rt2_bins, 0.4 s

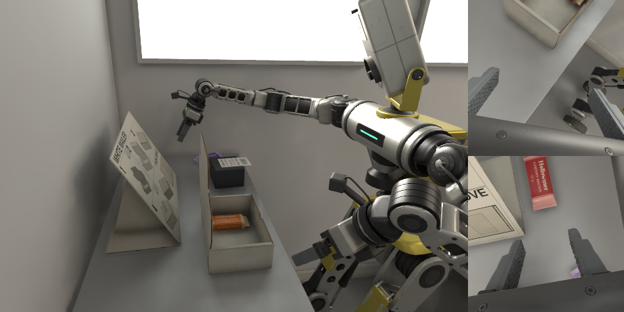R 591 -466 146, 45 0 -89, 0 -100 0, 54. L 372 270 168, 26 -59 -77, -92 -40 0, 110. Base. Camera 648 694 551, -21 -90 -39, -98 22 3

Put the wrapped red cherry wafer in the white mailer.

0 128 128 128 128 128 128 129 128 128 128 128 128 128 0 176 128 128
